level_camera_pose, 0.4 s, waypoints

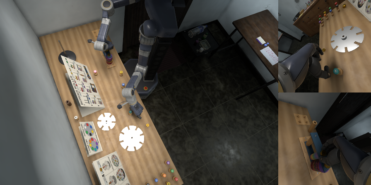R -115 1256 842, 0 100 0, 39 0 92, 23, tips 15 28 124, 24 65 125, 6 66 126, -10 40 65, -21 39 59. L 132 1283 306, 0 100 0, -69 0 72, 28, tips 16 -17 107, 16 -77 108, 6 -43 74, -10 -40 66, -21 -39 59. Base. Camera 1393, 12 93 35, 99 -13 0
R471814460500600500539500592023t500500500i500500500m500500500r500500500l500500500 L533821326500600500431500572028t500500500i500500500m500500500r500500500l500500500 B500500500

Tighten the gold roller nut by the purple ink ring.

R471814460500600500553500585004t500506499i500495500m500495499 Li500500499l500501500
